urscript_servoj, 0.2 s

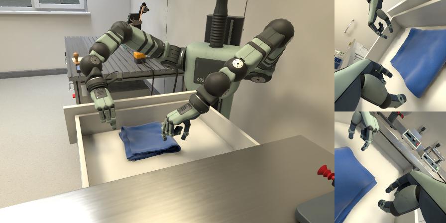R joints 126 33 39 70 10 -40 -61, 640 -182 852, 2 22 -98, 70 69 17, 10, tips 13 23 104, 13 56 105, 5 36 62, -8 34 56. L joints 133 8 29 81 -2 -25 -43, 598 9 835, 4 -7 -100, -60 79 -8, 30, tips 13 -11 104, 12 -69 105, 5 -37 62, -8 -34 55. Torso joints 508. Camera 1155 200 1221, -83 -32 -45, -38 92 4
servoj([2.1913, 0.5725, 0.6737, 1.2238, 0.1697, -0.6972, -1.0724]) # right
rq_move(223) # right
set_thumb([0.013, 0.023, 0.104]) # right
set_index([0.013, 0.056, 0.105]) # right
set_middle([0.005, 0.036, 0.062]) # right
set_ring([-0.008, 0.034, 0.056]) # right
servoj([2.3246, 0.1328, 0.5120, 1.4216, -0.0358, -0.4408, -0.7450]) # left
rq_move(161) # left
set_thumb([0.013, -0.011, 0.104]) # left
set_index([0.012, -0.069, 0.105]) # left
set_middle([0.005, -0.037, 0.062]) # left
set_ring([-0.008, -0.034, 0.055]) # left
set_torso([0.508])

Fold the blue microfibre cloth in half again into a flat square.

servoj([2.1894, 0.5707, 0.6741, 1.2210, 0.1691, -0.6975, -1.0721]) # right
rq_move(222) # right
set_index([0.013, 0.055, 0.105]) # right
servoj([2.4031, 0.1060, 0.5465, 1.6116, 0.0415, -0.2549, -0.6200]) # left
rq_move(160) # left
set_thumb([0.013, -0.010, 0.104]) # left
set_middle([0.005, -0.037, 0.063]) # left
